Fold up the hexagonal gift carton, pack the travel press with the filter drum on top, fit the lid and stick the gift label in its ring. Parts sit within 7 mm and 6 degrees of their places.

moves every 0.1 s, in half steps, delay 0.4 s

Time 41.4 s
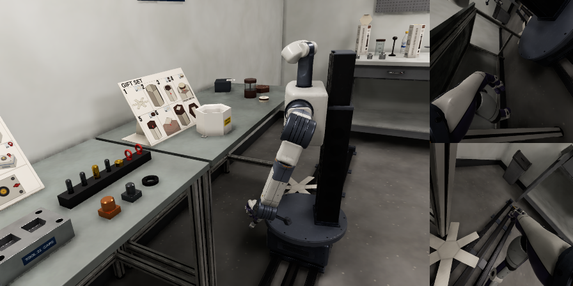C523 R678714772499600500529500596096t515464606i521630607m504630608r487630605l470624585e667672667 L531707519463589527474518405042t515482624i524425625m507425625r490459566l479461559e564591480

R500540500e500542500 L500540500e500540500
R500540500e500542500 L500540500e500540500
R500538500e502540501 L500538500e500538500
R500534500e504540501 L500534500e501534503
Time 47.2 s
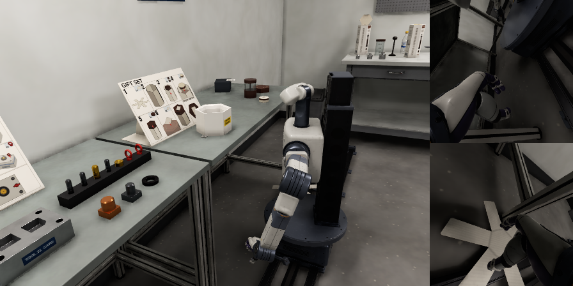C523 R641804763511599490450514585087t515496625i523598626m506598625r490540566l478539560e663725672 L531755519463589527474518405042t515482624i524425625m507425625r490459566l479461559e564639480

R494506500500498500500
hold
hold
R504514499
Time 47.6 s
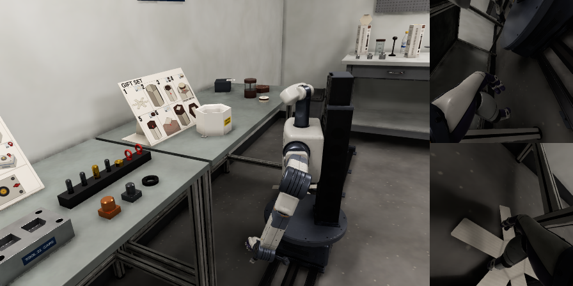C523 R633814762516598491435517574087t515496625i523598626m506598625r490540566l478539560e660727679 L531755519463589527474518405042t515482624i524425625m507425625r490459566l479461559e564639480

R509530499502498501500
R511540499503498499500
R508538500
R504530499
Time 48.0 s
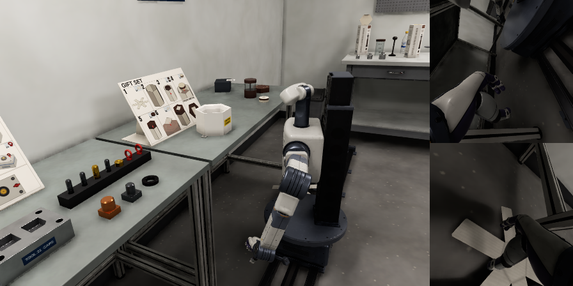C523 R632815762516598491435517574087t515496625i523598626m506598625r490540566l478539560e659727680 L531755519463589527474518405042t515482624i524425625m507425625r490459566l479461559e564639480

R504520499
R503516499
R502514501
R502510501
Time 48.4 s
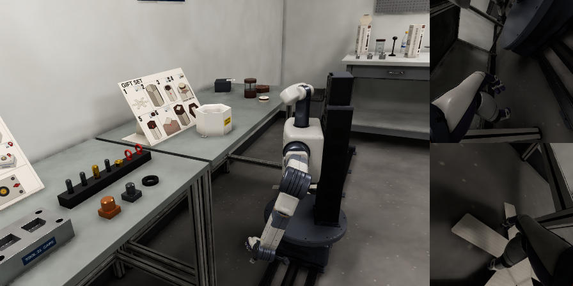C523 R634822762516598492434517573087t515496625i523598626m506598625r490540566l478539560e657728682 L531755519463589527474518405042t515482624i524425625m507425625r490459566l479461559e564639480

hold
R500500500
hold
Rt500505500i500496500m500494500
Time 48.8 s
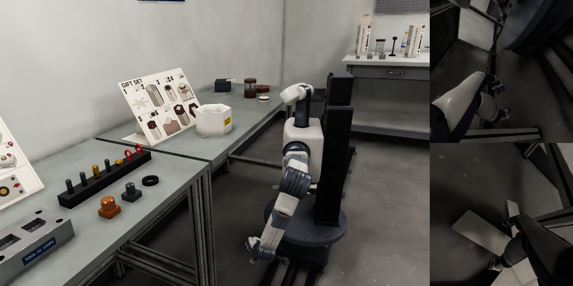C523 R635826762516598492434517573087t515496625i523598626m506598625r490540566l478539560e655729684 L531755519463589527474518405042t515482624i524425625m507425625r490459566l479461559e564639480

Rt500511500i500490500m500488500
Rt500511500i500490500m500488500
Rt500510500i501491500m500488500
Rt500510500i500491500m500489500
Rt500510500i500490500m500495500
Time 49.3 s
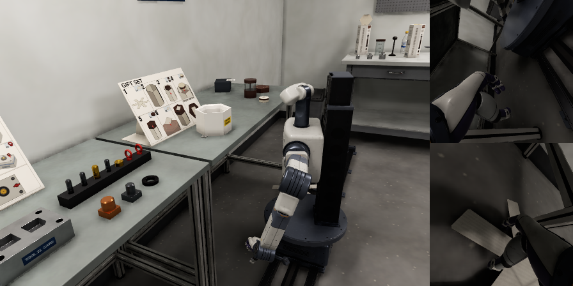C523 R635827762516598492434517573082t515498625i523596626m506595625r490540566l478539560e655729684 L531755519463589527474518405042t515482624i524425625m507425625r490459566l479461559e564639480

Rt500498500i500500499m500499500
Rt500501500m500499500r500500499l501500499
Rt500505500i500502500m500496499r500500497l501500497
Rt501510499i500496500m500493499
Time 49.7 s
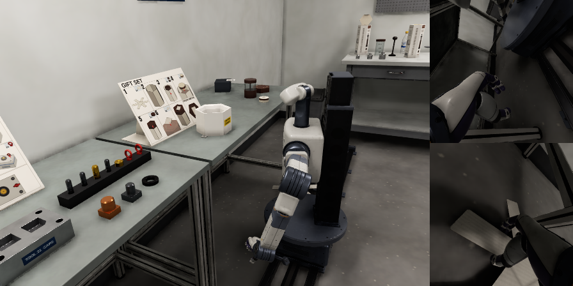C523 R635827762516598492434517573057t515510625i524583626m506581626r490540566l478539560e655729684 L531755519463589527474518405042t515482624i524425625m507425625r490459566l479461559e564639480

Rt501510499r500500497l501500497
Rt500509499i500494500m500493499r500500497l501500497
Rt500508499i500494500m500493499
Ri500494499m500493499r500500497l500500498
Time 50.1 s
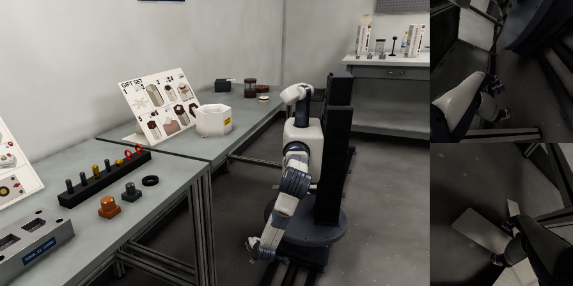C523 R635827762516598492434517573054t515513625i524584625m506579625r490540564l479539558e655729684 L531755519463589527474518405042t515482624i524425625m507425625r490459566l479461559e564639480

Rr500500497l500500498
Rt500504500i500496500m500497500l500500498
Rt499502500i500498500m500499500r500501498l500501499
Rr499502500
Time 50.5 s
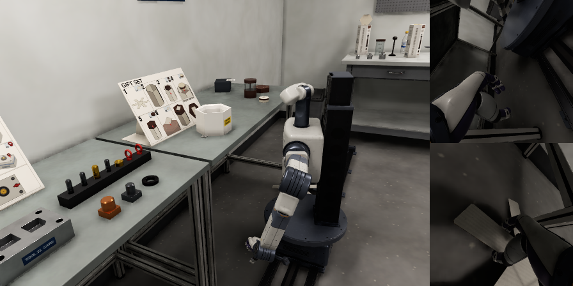C523 R635827762516598492434517573041t515519624i524578625m507573625r490540561l479539555e655729684 L531755519463589527474518405042t515482624i524425625m507425625r490459566l479461559e564639480

Rt500510498i499495499m500496499
Rt501517497i499491499m499492498l500501500
Rt501518496i499491499r500501499l500501499
Rt501517497i499490499m499491498r500501498
Ri499490499m500491498l500501498
